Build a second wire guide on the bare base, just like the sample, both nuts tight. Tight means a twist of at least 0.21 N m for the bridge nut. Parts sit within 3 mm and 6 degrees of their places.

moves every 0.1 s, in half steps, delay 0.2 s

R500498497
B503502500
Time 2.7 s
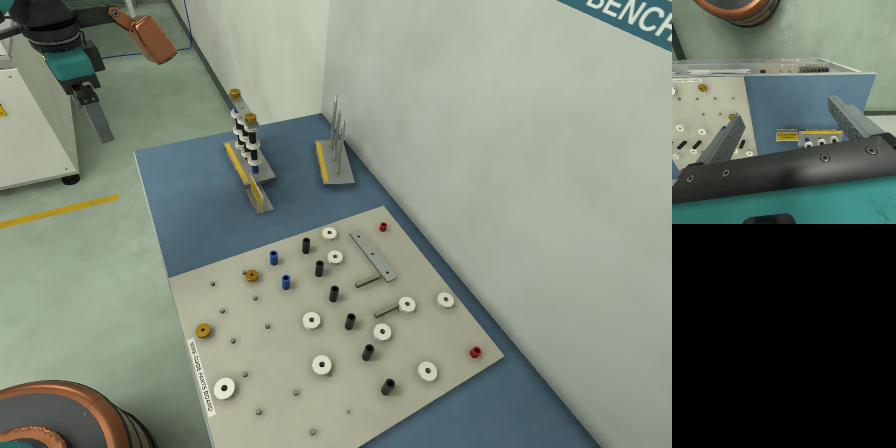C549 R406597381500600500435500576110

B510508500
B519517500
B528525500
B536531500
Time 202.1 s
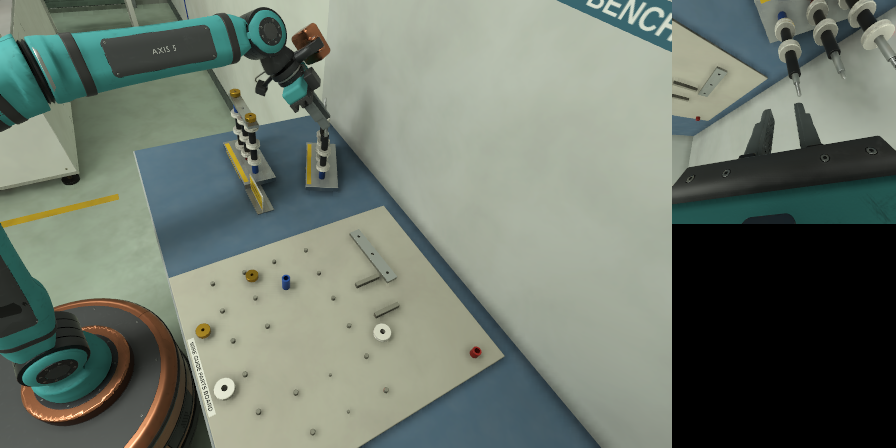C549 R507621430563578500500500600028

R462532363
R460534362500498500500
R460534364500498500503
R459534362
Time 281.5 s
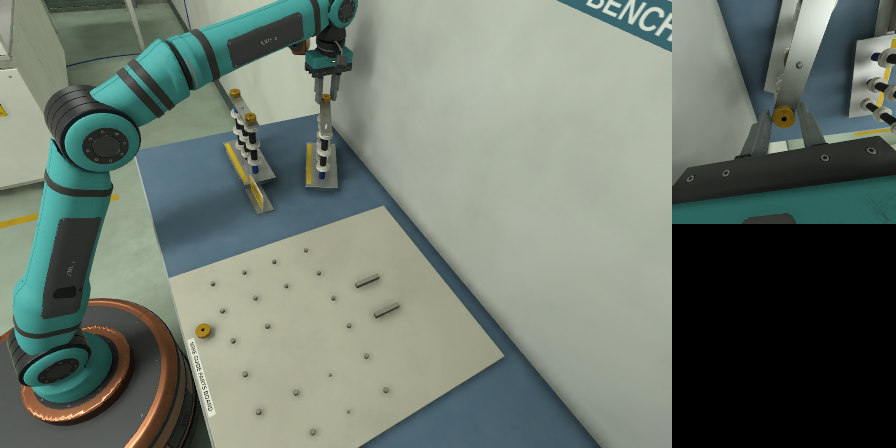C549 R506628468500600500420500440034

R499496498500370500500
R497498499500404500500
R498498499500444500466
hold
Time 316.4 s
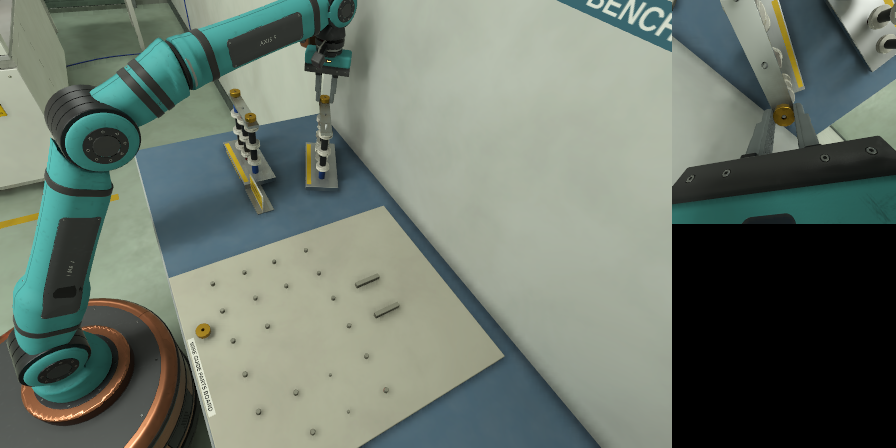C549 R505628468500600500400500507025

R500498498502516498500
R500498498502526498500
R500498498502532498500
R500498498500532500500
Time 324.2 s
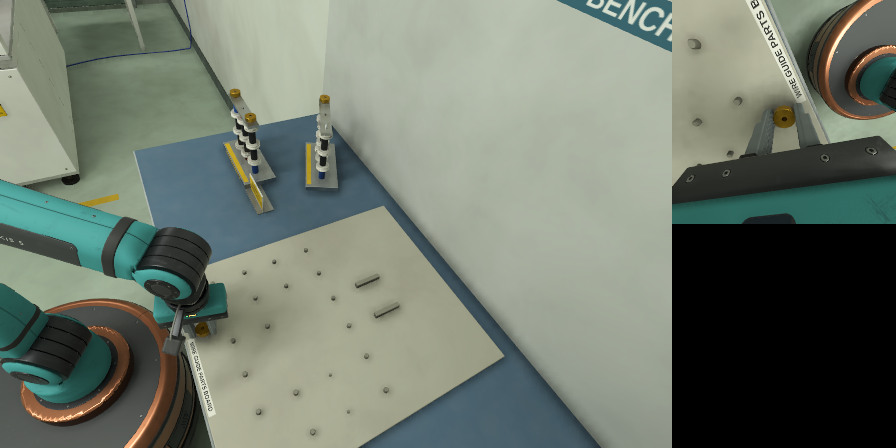C549 R453668322500600500403500475027

R545434595500486500500
R553442614500484500500
R557446624502482499500
R557446627502482499500
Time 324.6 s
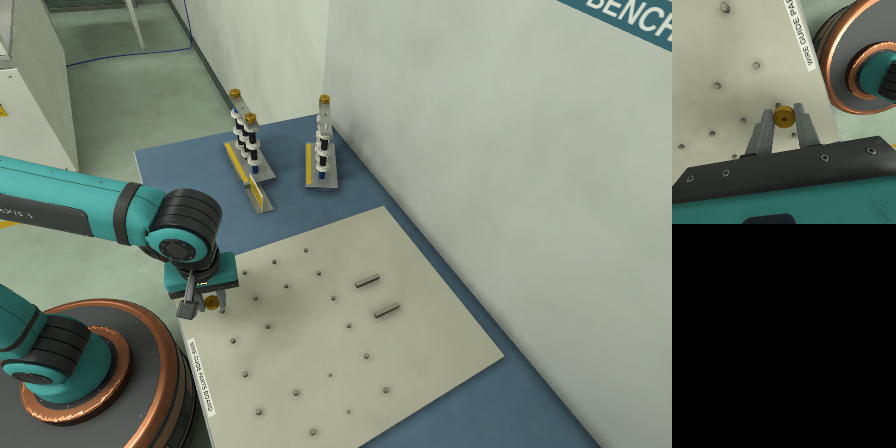C549 R458658333500600499404500470027

R556446629503480499500
R557446628502480501500
R558448629502480501500
R559448628502482501500
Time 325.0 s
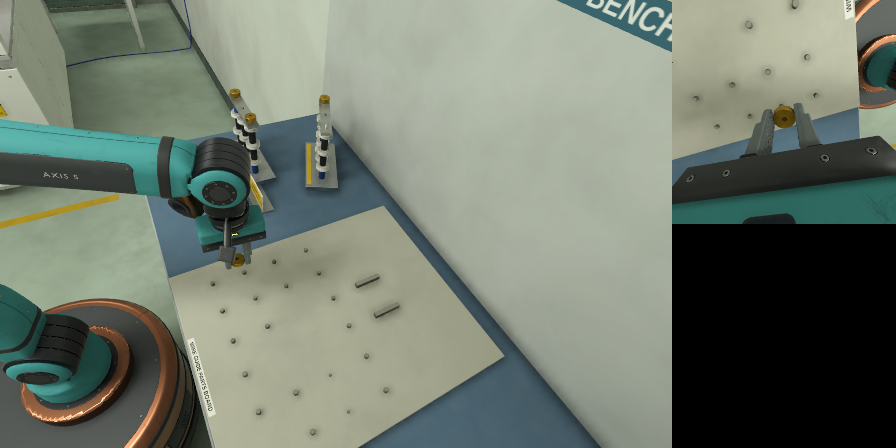C549 R468650352500600499408500461027

R558448629503482499500
R557448628503482499500
R557448629503482499500
R558446629501482498500
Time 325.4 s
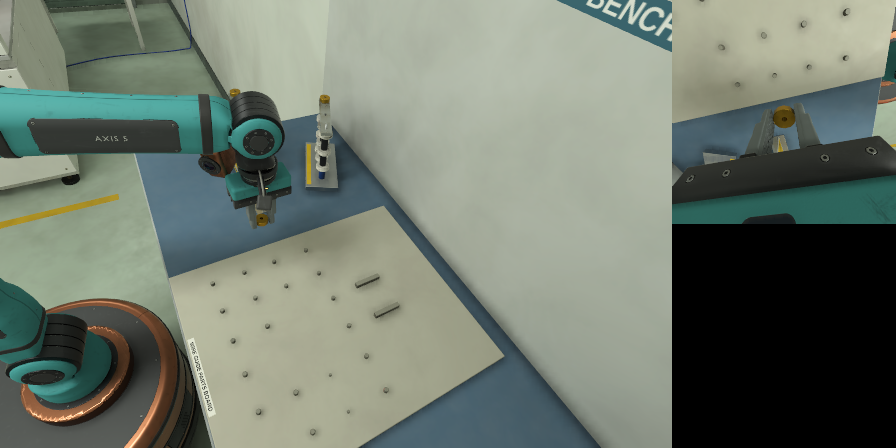C549 R477642373500600500412499452027

R558446629501482498500
R558448629500482500500
R557448628502482501500
R558448629502482501500
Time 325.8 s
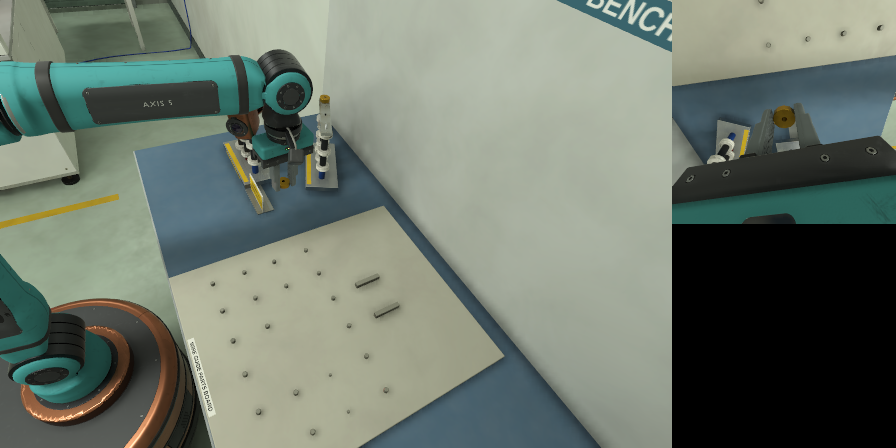C549 R487634393500600500418500443027

R556448627503482500500
R557448627501482498500
R557452627501482498500
R555462622500484500500
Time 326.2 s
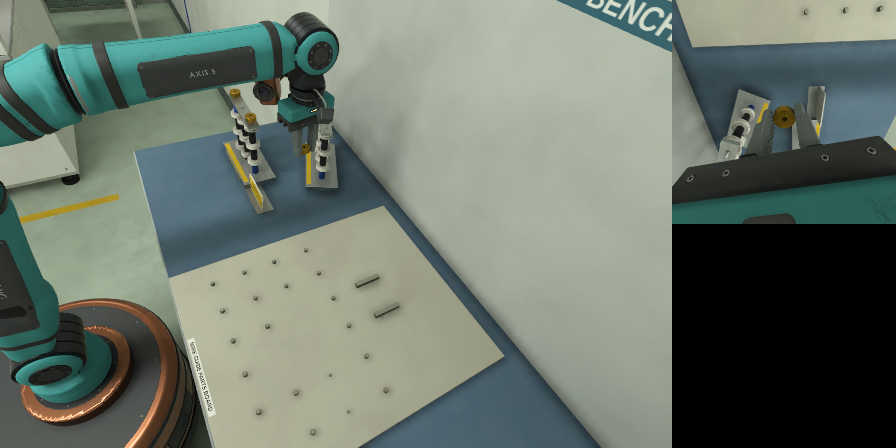C549 R497625416500600500424500435027

R550476611500486500500
R538494587
R525506559
R512510533
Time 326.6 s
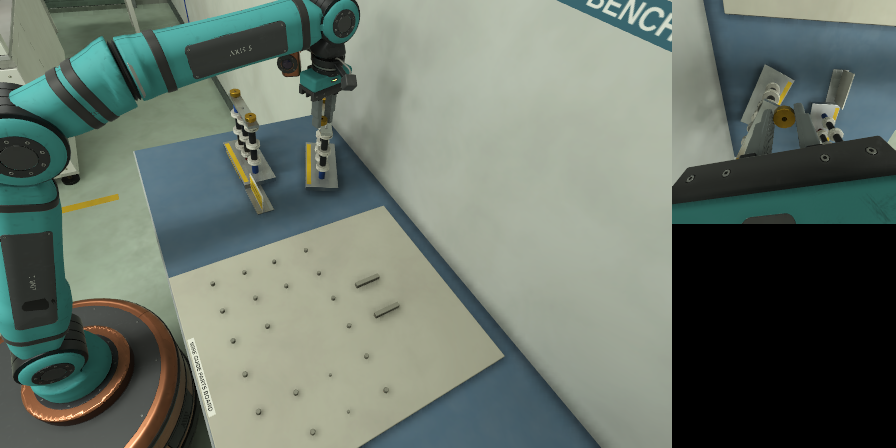C549 R506620434499600499430499429027

hold
hold
hold
hold
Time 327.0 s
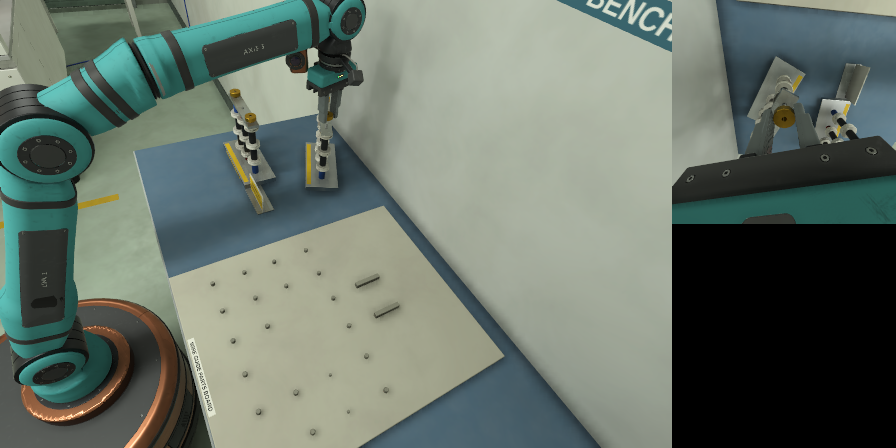C549 R508622438500600500430500428027

R499506499
R499514499
R499520499
R499522499
R499520499
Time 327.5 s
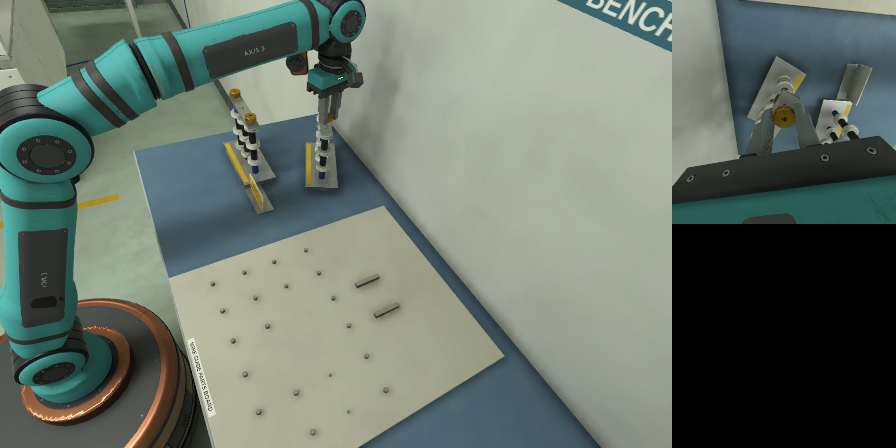C549 R508623438500600500430500428027

R499516499
R499518499500500500500
hold
hold
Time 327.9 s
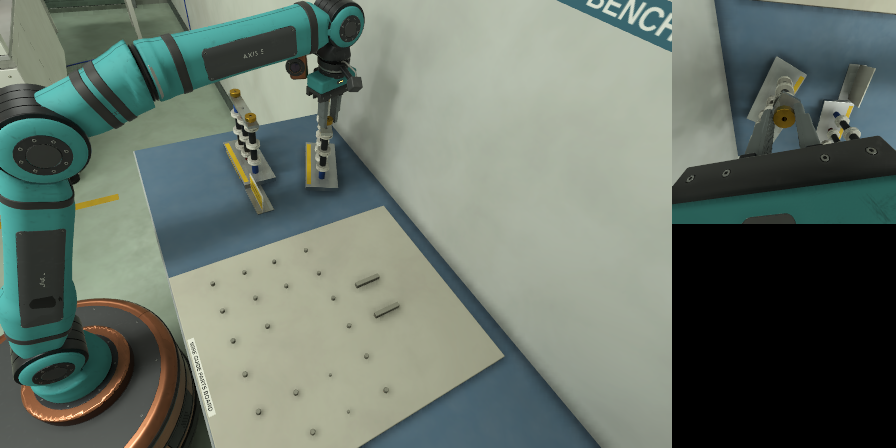C549 R508625438500600501430500428027

hold
hold
R499498499
hold
hold
hold
R499496499
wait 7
R499498499500500500510
hold
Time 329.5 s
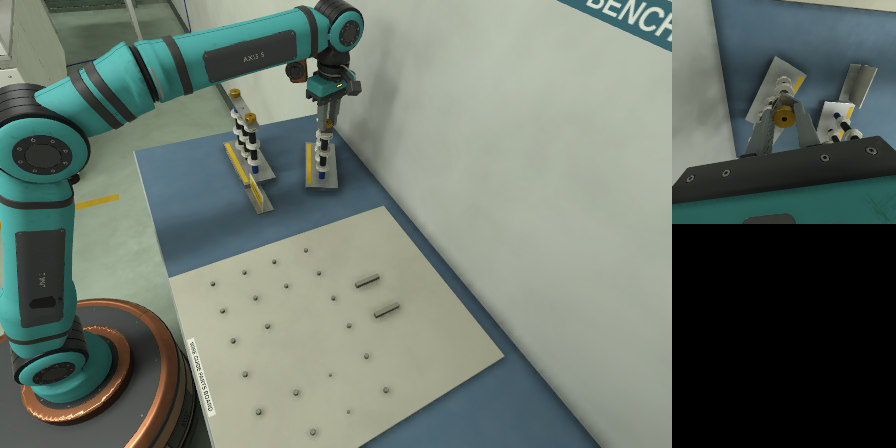C549 R507627438499600500430500428027

hold
R497498500
hold
R499498499500496500500
R499498499501492499500
R500498497501484499500
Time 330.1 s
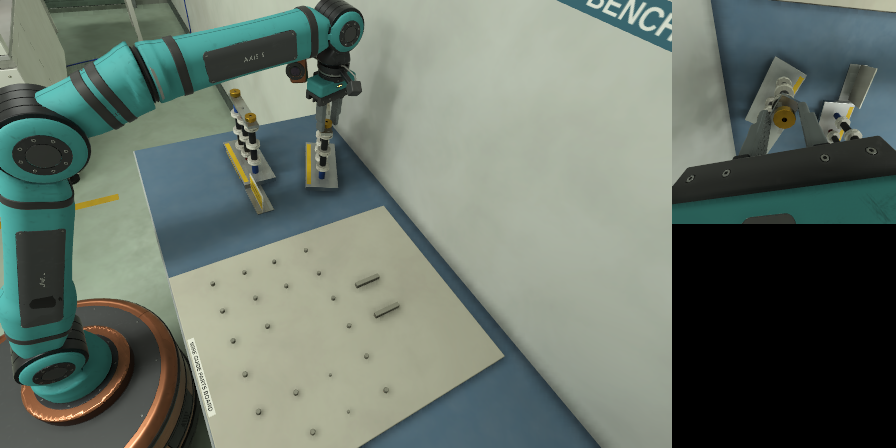C549 R508627438499600500430500428037

R499496498500476500500
R497496500500468500500
R498496501500462500500
R497498502500458500500
